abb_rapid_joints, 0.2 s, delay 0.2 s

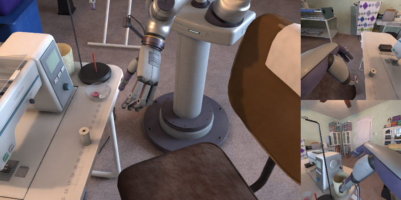R joints -15 21 145 27 -68 15, 510 -212 235, 72 33 -61, 66 -61 45, 106, tips 16 -12 136, 28 115 137, 6 116 138, -18 116 134. L joints -2 44 75 104 -28 -59, 722 222 161, 48 -34 -81, -57 -82 1, 62, tips 17 -12 137, 26 -90 138, 6 -91 138, -15 -92 134. Camera 1170 690 753, -56 -47 -69, -63 77 -1
T_ROB_R: MoveAbsJ [-15.3,21.2,144.6,27.2,-67.7,15.0], vmax, fine, tool0;
T_ROB_R: g_MoveTo 105.6;
T_ROB_R: Set_thumb [16.4,-12.1,135.7];
T_ROB_R: Set_index [28.4,114.7,137.3];
T_ROB_R: Set_middle [5.5,115.7,137.9];
T_ROB_R: Set_ring [-17.6,115.8,133.9];
T_ROB_L: MoveAbsJ [-2.2,44.5,74.9,104.2,-28.2,-59.3], vmax, fine, tool0;
T_ROB_L: g_MoveTo 61.8;
T_ROB_L: Set_thumb [16.6,-12.2,136.8];
T_ROB_L: Set_index [26.1,-90.5,137.8];
T_ROB_L: Set_middle [5.5,-90.6,137.6];
T_ROB_L: Set_ring [-15.4,-91.6,133.9];

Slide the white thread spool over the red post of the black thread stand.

T_ROB_R: MoveAbsJ [-15.2,21.2,144.7,27.0,-67.6,15.1], vmax, fine, tool0;
T_ROB_L: MoveAbsJ [-0.3,60.1,51.5,127.3,-27.4,-92.8], vmax, fine, tool0;
T_ROB_L: g_MoveTo 61.9;
T_ROB_L: Set_thumb [16.7,-11.9,136.7];
T_ROB_L: Set_index [25.9,-90.6,137.8];
T_ROB_L: Set_middle [5.5,-90.5,137.5];
T_ROB_L: Set_ring [-15.5,-91.3,133.9];
